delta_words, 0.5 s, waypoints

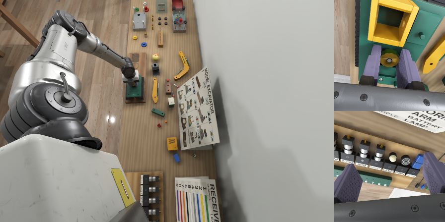R 30 728 -314, -1 100 -2, 50 -1 -86, 94. L -216 838 515, 0 100 0, 99 0 10, 27. Base. Head 61 69. Camera 939, 0 93 36, 100 0 0

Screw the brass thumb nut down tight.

R right 0 tipaway 0 L right 0 cw 63 close 10 B500500500 E499500
